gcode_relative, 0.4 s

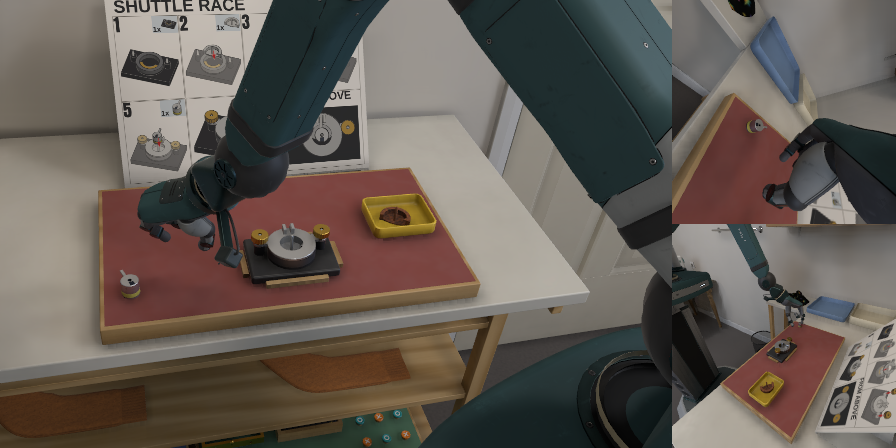R 622 148 98, 31 -30 -90, 70 72 0, 24, tips 15 20 124, 15 73 125, 7 44 74. Base. Camera -46 398 689, 63 -47 -62, -53 -84 9

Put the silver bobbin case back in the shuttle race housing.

G91 G1 X3.9 Y54.0 Z-10.0 A0.2 B-0.1 C4.9 S23.8
